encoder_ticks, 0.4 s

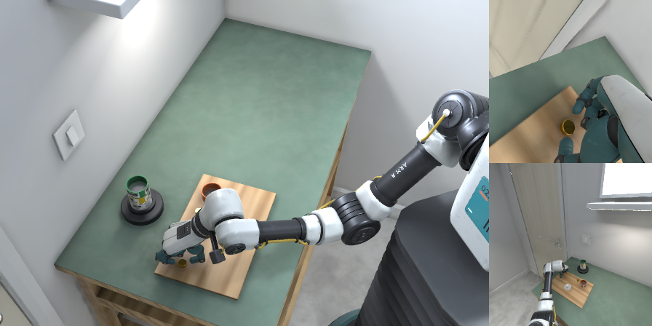R joints 30 1 82 -8 -75 14, 597 -267 15, 0 0 -100, 97 -26 0, 20, tips 17 22 106, 17 71 107, 6 44 73, -10 40 65, -21 39 59. Torso joints 387. Base. Camera 661 352 1103, -21 -61 -76, -95 32 1
2389,2065,2976,1959,1198,2208,20,17,22,106,17,71,107,6,44,73,-10,40,65,-21,39,59,387,0,0,2048

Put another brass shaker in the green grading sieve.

2381,2065,2965,1958,1218,2211,16,17,26,105,17,66,106,6,44,74,-9,40,66,-21,39,60,387,0,0,2048
